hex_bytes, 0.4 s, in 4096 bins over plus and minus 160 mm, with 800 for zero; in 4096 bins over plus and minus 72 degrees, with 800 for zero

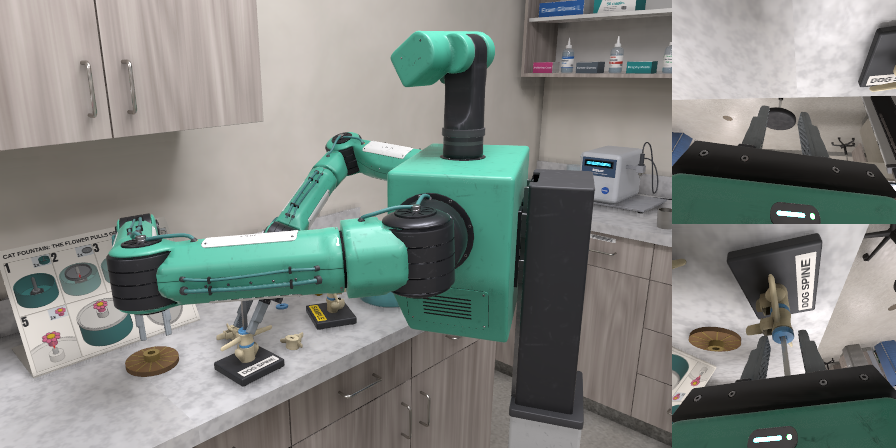R -217 572 1165, -40 82 -41, 72 0 -70, 37. L -377 524 1047, 20 89 -41, 90 0 43, 38. Base. Camera 679, -1 28 96, 100 3 0

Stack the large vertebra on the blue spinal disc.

7BF7FE622800800800AAC800800800800800800A87800800800
